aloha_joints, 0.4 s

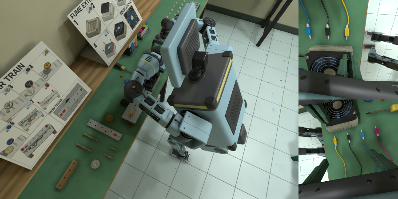R joints 109 71 -63 116 112 -81 -44, 451 -264 904, 1 50 -86, 100 0 1, 110. L joints 134 -5 -90 93 100 -88 -3, 394 -114 877, 0 -1 -100, -98 19 0, 8. Torso joints 298. Base. Camera 119 595 1892, 21 -43 -88, -90 -43 0
[2.337, -0.080, -1.577, 1.630, 1.740, -1.534, -0.058, 0.07, 1.908, 1.234, -1.108, 2.031, 1.958, -1.422, -0.776, 1.00, 0.298, 0.000, 0.000, 0.000]

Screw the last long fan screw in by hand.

[2.303, -0.084, -1.542, 1.629, 1.704, -1.579, -0.937, 0.05, 1.892, 1.231, -1.083, 2.031, 1.955, -1.431, -0.772, 1.00, 0.298, 0.000, 0.000, 0.000]
